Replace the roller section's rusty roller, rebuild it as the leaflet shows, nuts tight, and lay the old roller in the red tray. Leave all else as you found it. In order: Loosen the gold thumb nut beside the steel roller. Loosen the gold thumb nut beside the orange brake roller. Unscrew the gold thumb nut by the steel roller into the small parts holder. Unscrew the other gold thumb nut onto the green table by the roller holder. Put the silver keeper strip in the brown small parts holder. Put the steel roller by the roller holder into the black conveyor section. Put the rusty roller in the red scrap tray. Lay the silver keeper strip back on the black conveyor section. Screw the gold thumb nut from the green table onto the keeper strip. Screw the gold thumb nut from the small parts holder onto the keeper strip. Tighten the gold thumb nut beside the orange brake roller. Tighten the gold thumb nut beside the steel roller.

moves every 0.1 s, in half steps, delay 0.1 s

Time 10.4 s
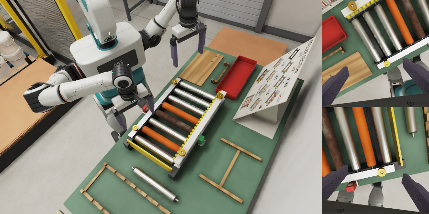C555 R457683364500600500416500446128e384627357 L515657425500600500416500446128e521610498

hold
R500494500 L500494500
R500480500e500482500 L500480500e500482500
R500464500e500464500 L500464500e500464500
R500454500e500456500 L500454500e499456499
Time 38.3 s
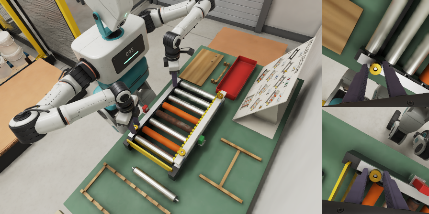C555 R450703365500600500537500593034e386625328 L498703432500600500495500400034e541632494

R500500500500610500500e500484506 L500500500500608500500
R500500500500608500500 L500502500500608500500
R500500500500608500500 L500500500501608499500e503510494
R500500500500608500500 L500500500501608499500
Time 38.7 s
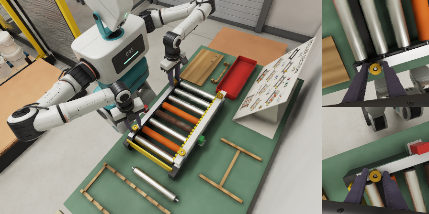C555 R450703365500600500594500535034e385623329 L498703432500600500422500437034e541636494

R500500500500608500500e502482507 L500500500500608500500
R500500500500608500500 L500500500500608500500
R500500500500602500500 L500500500500602500500
R500500500500562500500 L500500500500562500500
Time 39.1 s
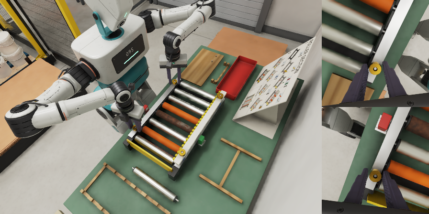C555 R450703365500600500589500454034e386619330 L498703432500600500401500515034e542639493

R500500500500520500500 L500500500500520500500
hold
hold
R500500500500500500465 L500500500500500500465
Le499492501
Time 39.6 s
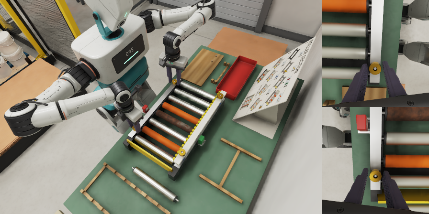C555 R450703365500600500572500431034e386619330 L498703432500600500409500542034e542640493

hold
hold
hold
hold
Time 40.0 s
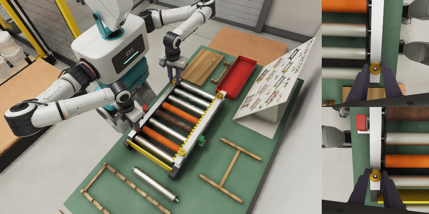C555 R450703365500600500572500431027e386619330 L498703432500600500409500542026e542639493

R500500500500492500500 L500500500500492500500
R500498500500452500500e500500500 L500500500500454500500
R500498500500412500500 L500500500500412500500
R500498500500396500500 L500500500500394500500
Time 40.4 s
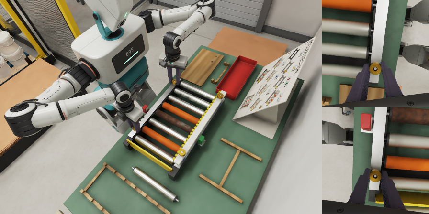C555 R450703365500600500582500443026e386619330 L498703432500600500404500528026e542639493

R500498500500392500500e500512494 L500500500500392500500e494482503
R500498500500392500500 L500500500500392500500
R500498500500392500500 L500500500500392500500
R500498500500390500500e503512497 L500500500500390500500
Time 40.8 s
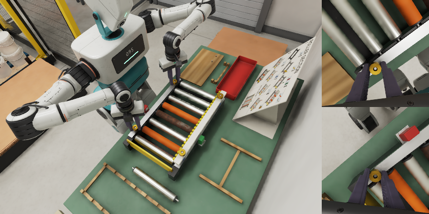C555 R450703365500600500598500521026e385622329 L498703432500600500414500448026e541635494

R500498500500390500500 L500500500500390500500
R500498500500392500500 L500500500500392500500e494478500
R500498500500392500500 L500500500500392500500
R500498500500392500500e501508499 L500500500500392500500
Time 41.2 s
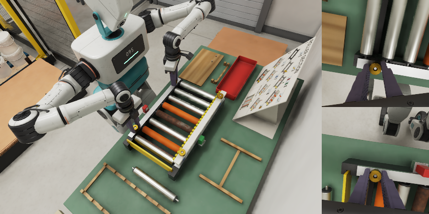C555 R450703365500600500549500587026e385625328 L498703432500600500481500402026e541632494

R500498500500392500500 L500500500500392500500
R501498501500390500500 L500500500500390500500e493480499
R501498501500390500500 L500500500500390500500
R501498501500392500500e500506497 L500500500500392500500
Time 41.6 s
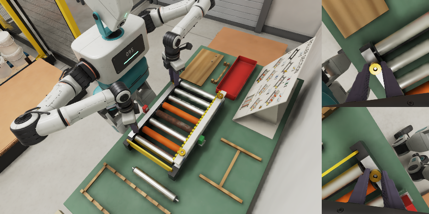C555 R450703365500600500468500595026e386628327 L498703432500600500561500420026e539628494

R501498501500392500500 L500500500500392500500
R501498501500392500500 L500500500500392500500e492476503
R501498501500392500500 L500500500500392500500
R501498501500390500500e501504499 L499500501500390500500
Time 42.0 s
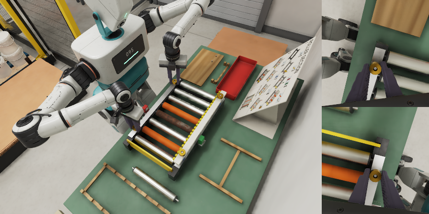C555 R450703365500600500408500540026e386630326 L498703432500600500600500491026e538624494

R501498501500390500500 L499500501500390500500
R501498501500392500500 L499500501500392500500e490476502
R500498503500392500500 L499500501500392500500
R499498501500390500500e501506499 L499500501500392500500
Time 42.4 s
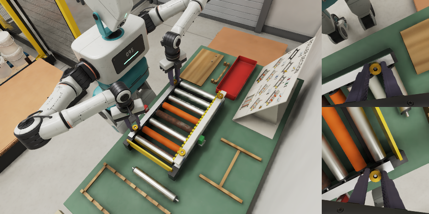C555 R450703365500600500409500459026e386632326 L498703432500600500573500569026e536619495

R499498501500390500500 L499500501499392501500
R500498500500392500500 L499500501500392500500e486474500
R500498500500392500500e503504500 L499500501500392500500
R500498500500392500500 L500500500500390500500
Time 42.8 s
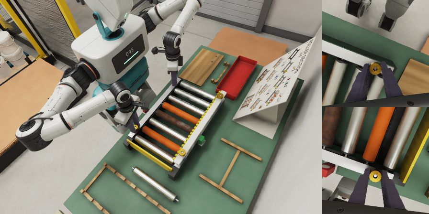C555 R450703365500600500470500405026e386634325 L498703432500600500498500600026e533614495

R500498500500398500500 L500500500500398500500
R500498500500438500500 L500500500500438500500
R500498500500480500500 L500500500500480500500
hold
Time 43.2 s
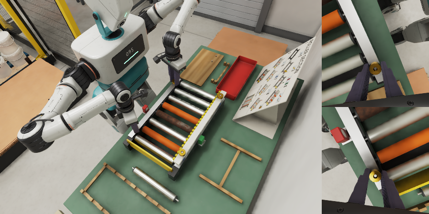C555 R450703365500600500537500407026e387635325 L498703432500600500435500576026e530609495

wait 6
R499498501500500500510 L500500500500500500510
R499498501500500500508 L500500500500500500508
hold
hold
hold
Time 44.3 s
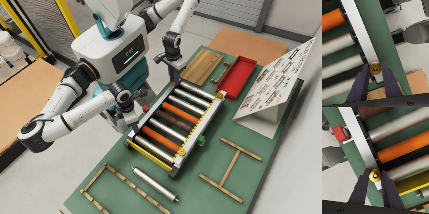C555 R450703365500600500538500408028e387635325 L498703432500600500434500575026e530609495

hold
R501500499500524500500e500492503 L500500500500524500500
R501500499500568500500 L500500500500568500500e510514501
R500500500500600500500 L500500500500598500500
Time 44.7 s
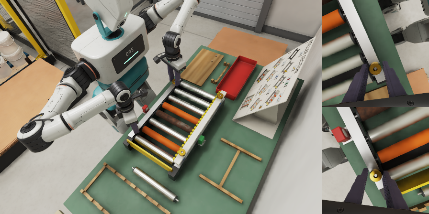C555 R450702365500600500531500405034e386635325 L498703432500600500440500580034e531609495

R499500501500608500500 L500500500500608500500
R500500500500608500500 L500500500500610500500
R500500500500608500500e500488503 L500500500500608500500e511522500
R500500500500608500500 L500500500500608500500
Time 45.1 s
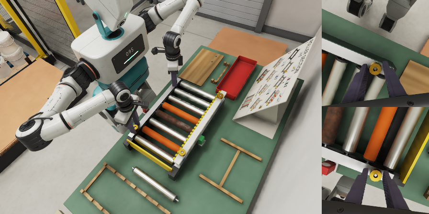C555 R450702365500600500454500411034e386633325 L498702432500600500516500599034e534615495

R500500500500608500500 L500500500500608500500
R500500500500610500500e497490503 L500500500500608500500
R500500500501610499500 L500500500500610500500e509518503
R500500500501608499500 L500500500500610500500
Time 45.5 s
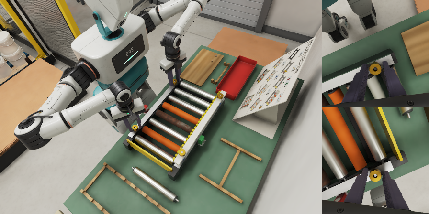C555 R450702365500600500403500475034e386631326 L498703432500600500584500555034e537621495

R500500500500608500500 L499500499500608500500
R500500500500608500500e502488504 L500502500500608500500
R500500500500608500500 L500500500500608500500
R500500500500608500500 L500500500500608500500e506514500
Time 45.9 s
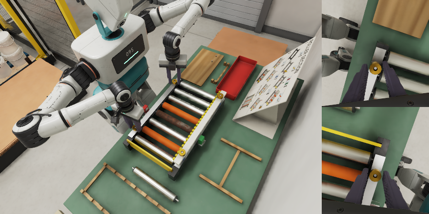C555 R450702365500600500417500555034e386629326 L498703432500600500597500474034e539625494

R500500500500610500500 L500500500500608500500
R500500500500610500500e497486506 L500500500500608500500
R500500500500608500500 L500500500500608500500
R500498500499608499500 L500500500500608500500e504514498
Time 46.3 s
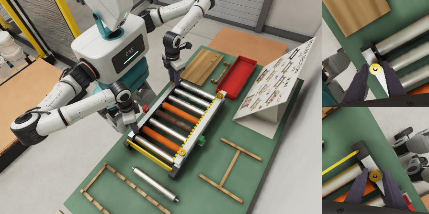C555 R450702365500600500486500599034e386626327 L498703432500600500546500411034e540629494

R500500500499608499500 L500500500500610500500
R500500500500608500500 L500500500500610500500
R500500500500608500500e500486506 L500502500501608499500
R500500500500608500500 L500500500501608499500e504512498
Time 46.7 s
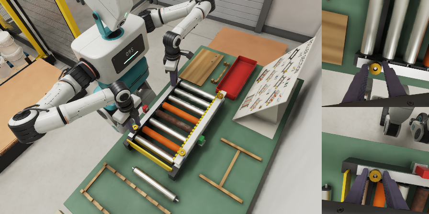C555 R450702365500600500564500577034e386625328 L498702432500600500464500407034e541633494

R500500500500608500500 L500500500500608500500
R500500500500610500500e500484506 L500500500500608500500
R500500500500610500500 L500500500500608500500
R500500500500608500500 L500500500500608500500e501510499
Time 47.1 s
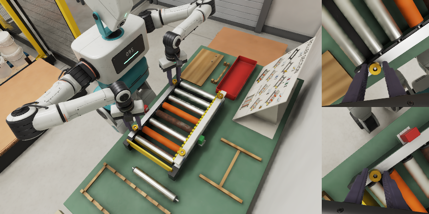C555 R450702365500600500600500504034e385621329 L498703432500600500407500464034e542637493

R500500500500608500500e500482508 L500500500500608500500
R500498500500584500500 L500500500500584500500
R500498500500538500500 L500500500500540500500
L500500500
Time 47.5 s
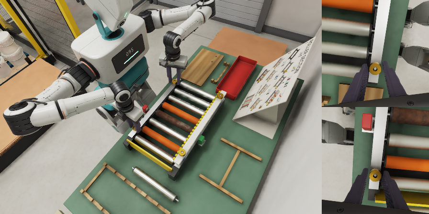C555 R450702365500600500575500434034e385618331 L498702432499600500408499538034e542639493

R500500500500500500500 L500500500
hold
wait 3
R500502500
hold
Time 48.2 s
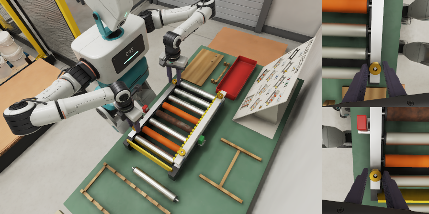C555 R450702365500600500573500431034e385618331 L498703432499600500409500542034e542640493

hold
hold
R500500500500500500465 L500500500500500500465
hold
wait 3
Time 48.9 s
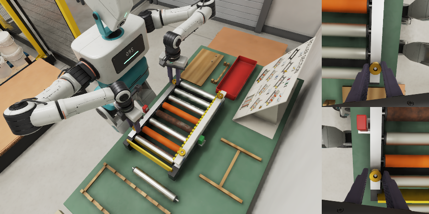C555 R450702365500600500573500431027e385618331 L498703432500600500409500542027e542640493

hold
R500500500500476500500 L500500500500476500500
R500500500500430500500 L500500500500432500500
R500500500500400500500 L500500500500400500500
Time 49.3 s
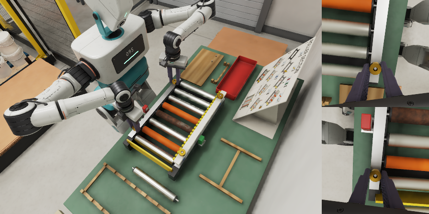C555 R450702365500600500582500443026e385618330 L498703432500600500404500528026e542639493

R500500500500394500500e501512496 L500500500500392500500e496480502
R500500500500392500500 L500500500500392500500
R500500500500390500500 L500500500500392500500
R500500500500392500500e501510496 L500500500500392500500
